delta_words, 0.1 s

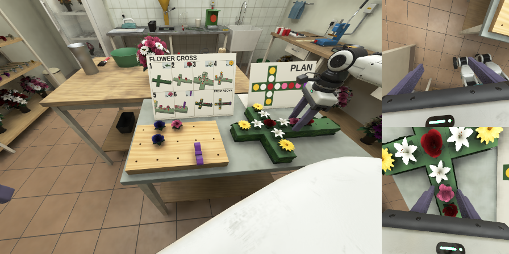R 458 395 401, 0 100 0, 29 0 96, 62. L -401 249 39, 0 100 0, 90 0 44, 128. Base. Head -26 46. Camera 424, 0 73 69, 100 0 0

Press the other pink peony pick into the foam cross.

R right 1 up 20 away 1 tipaway 0 L right 0 B500500500 E500500
